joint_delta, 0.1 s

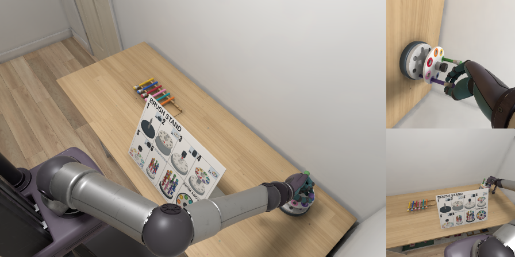R joints 68 75 50 74 -7 -3 -120, 663 -426 970, 46 -67 -58, 81 59 -4, 13, tips 15 32 124, 24 59 125, 6 61 125, -10 43 56, -22 42 51. Torso joints 781. Base. Camera 114 -480 1836, 39 48 -79, 78 -63 0

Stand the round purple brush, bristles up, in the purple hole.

R499493498502503502503507t500496500i500504500m500504500r500500500l500500500 B500500500
